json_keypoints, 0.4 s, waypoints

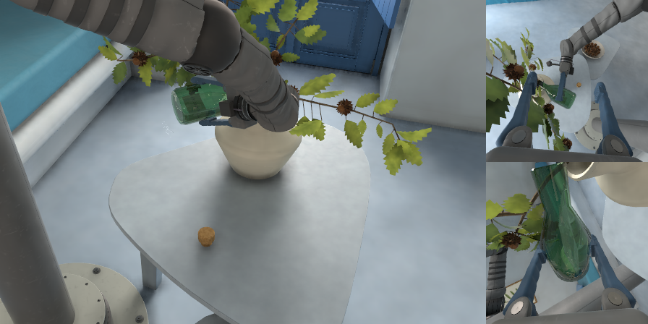R 495 25 721, -29 88 -37, 2 -38 -92, 88. L 480 55 976, 26 -72 -65, -94 -33 0, 124. Camera 137 -844 1318, 37 67 -64, 89 -45 4
{"right": {"points": [530.0, -80.7, 765.8, 494.1, 45.8, 771.3, 496.2, 4.4, 671.2]}, "left": {"points": [449.0, 140.6, 1053.8, 411.7, 30.8, 975.4, 547.5, 78.7, 976.0]}}

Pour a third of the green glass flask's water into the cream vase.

{"right": {"points": [532.9, -81.2, 771.1, 497.2, 43.5, 773.6, 495.5, 5.7, 682.3]}, "left": {"points": [448.9, 140.5, 1053.9, 411.6, 30.8, 975.6, 547.4, 78.6, 976.2]}}
